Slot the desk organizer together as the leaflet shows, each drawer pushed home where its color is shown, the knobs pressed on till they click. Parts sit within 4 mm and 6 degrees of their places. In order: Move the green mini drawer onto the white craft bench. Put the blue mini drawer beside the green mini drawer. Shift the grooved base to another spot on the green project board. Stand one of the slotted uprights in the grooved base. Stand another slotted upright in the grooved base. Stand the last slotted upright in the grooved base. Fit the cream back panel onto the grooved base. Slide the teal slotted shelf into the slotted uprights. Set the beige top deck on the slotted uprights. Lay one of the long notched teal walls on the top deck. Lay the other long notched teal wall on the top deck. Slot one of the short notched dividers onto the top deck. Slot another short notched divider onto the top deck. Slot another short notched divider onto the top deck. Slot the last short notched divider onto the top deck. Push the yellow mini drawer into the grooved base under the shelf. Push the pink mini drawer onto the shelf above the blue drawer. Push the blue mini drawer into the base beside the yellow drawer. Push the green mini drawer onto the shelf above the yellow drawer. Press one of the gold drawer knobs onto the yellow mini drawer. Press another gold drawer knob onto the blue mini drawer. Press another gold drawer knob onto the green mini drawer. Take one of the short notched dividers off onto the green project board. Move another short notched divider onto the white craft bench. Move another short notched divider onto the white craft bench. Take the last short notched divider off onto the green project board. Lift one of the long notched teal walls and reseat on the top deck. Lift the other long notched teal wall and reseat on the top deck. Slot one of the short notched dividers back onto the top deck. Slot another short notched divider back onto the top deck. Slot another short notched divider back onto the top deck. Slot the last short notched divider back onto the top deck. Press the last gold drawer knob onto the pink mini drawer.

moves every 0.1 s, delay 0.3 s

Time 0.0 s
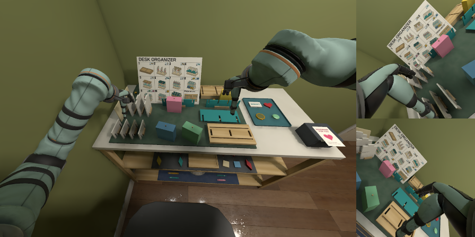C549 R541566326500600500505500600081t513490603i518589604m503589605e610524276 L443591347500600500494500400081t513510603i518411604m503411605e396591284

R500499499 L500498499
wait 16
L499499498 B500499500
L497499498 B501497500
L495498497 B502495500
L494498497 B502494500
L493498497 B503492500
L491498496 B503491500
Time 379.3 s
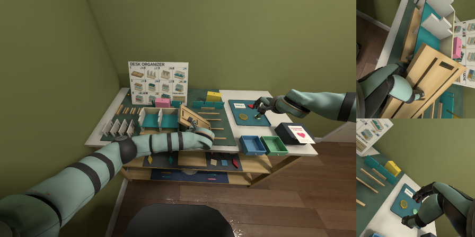C547 R590598348501598517523483596045t513510605i518568606m503568605e621527261 L518624355529517594555416499009t511471604i518451605m503449605e451592298

L499489499501500496500
L499490499500500496500
L500491499500500496500
L500493499500500497500
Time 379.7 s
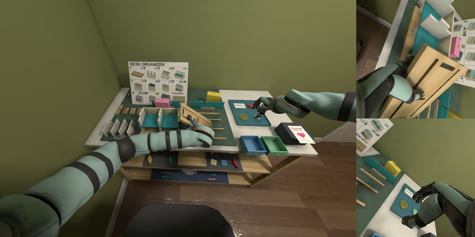C547 R590598348501598517523483596045t513510605i518568606m503568605e621527261 L519620355530516594550413498009t512471604i518451605m504449605e449591299

L499495499500500498500
L499496498
L499497498501500499500
Lt506480492i498514494m500509496
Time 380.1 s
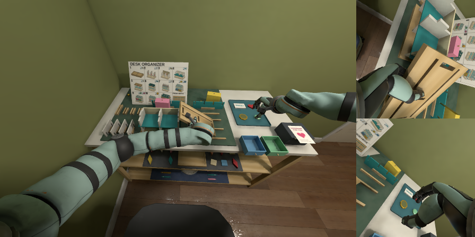C547 R590598348501598517523483596045t513510605i518568606m503568605e621527261 L519617355530515594546411499009t512471604i518451605m504449605e448591299

hold
hold
L499497499500500499500
L499496499500500498500
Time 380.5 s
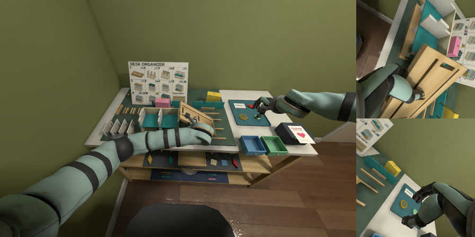C547 R590598348501598517523483596045t513510605i518568606m503568605e621527261 L519617355530514594545411499009t512471604i517451605m503449605e448591300

L499495499500500497500
L499495499500500495500m501507497
L499494499500500494500
L499493498500500493500
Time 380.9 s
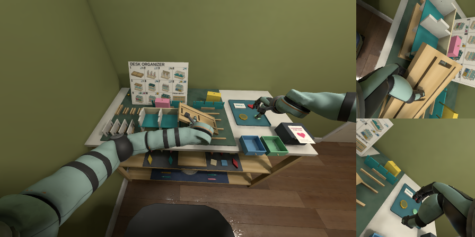C547 R590598348501598517523483596045t513510605i518568606m503568605e621527261 L519616355531514594544410499009t513472604i516451605m503450605e448591300

L498492499500500493500
L498492499500500493500
L499492499500500492500
L499492499500500492500
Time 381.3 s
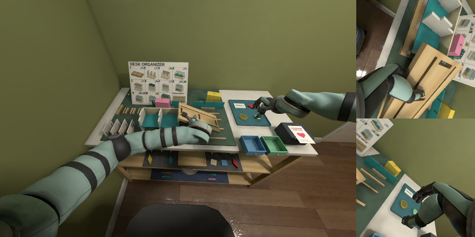C547 R590598348501598517523483596045t513510605i518568606m503568605e621527261 L519615354532511594535406500009t513472604i516451605m504450605e446591300

L499493499500500492500
L499493500500500493500
L499493500500500493500
L499493500500500492500
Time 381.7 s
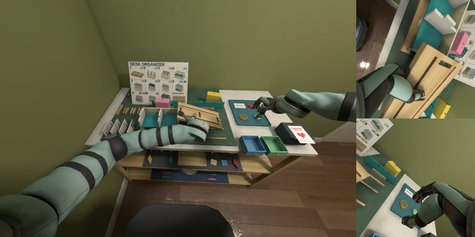C547 R590598348501598517523483596045t513510605i518568606m503568605e621527261 L519612355533508594525403500009t513472604i516451605m504450605e443591300

L499493499500500492500
L499493499500500492500
L499494499500500492500
L500494500500500493500
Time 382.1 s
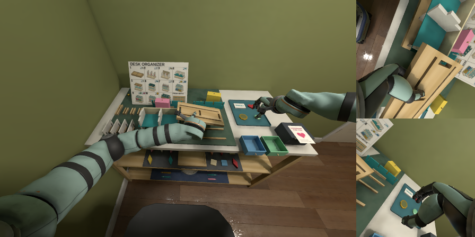C547 R590598348501598517523483596045t513510605i518568606m503568605e621527261 L519610355533505594514401501009t513472604i516451605m504450605e440591300

L500494500500500493500
L499494500500500493500
L499494500500500494500
L499495499500500495500
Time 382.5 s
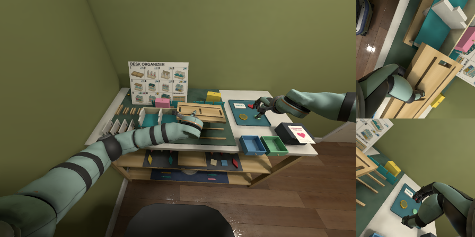C547 R590598348501598517523483596045t513510605i518568606m503568605e621527261 L520608355534502594503400502009t513472604i516451605m504450605e438592300

L499496499500500496500
hold
L499497499500500499500
hold
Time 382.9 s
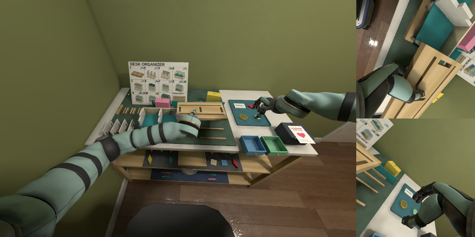C547 R590598348501598517523483596045t513510605i518568606m503568605e621527260 L520606356534500594495400502009t513472604i516451605m504450605e437592300

hold
R497499499500499500500 L497497499
R495500500500498501500 L495496499501500500500
R493501500501497501500 L492495500502500500500
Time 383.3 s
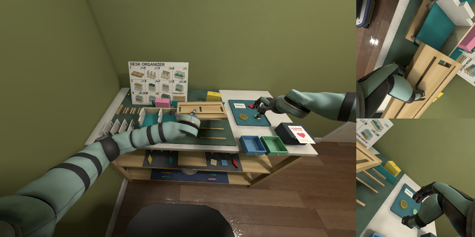C547 R590598348501598517523483596045t513510605i518568606m503568605e621527261 L520606356534500594493400503009t513472604i516451605m504450605e436592300

R491503500501496501500 L489494500503500500500
R488504501501494502500 L486493500503500501500
R486505502501493503500 L484492501503500501500
R484505503501493503500 L483493501503500501500
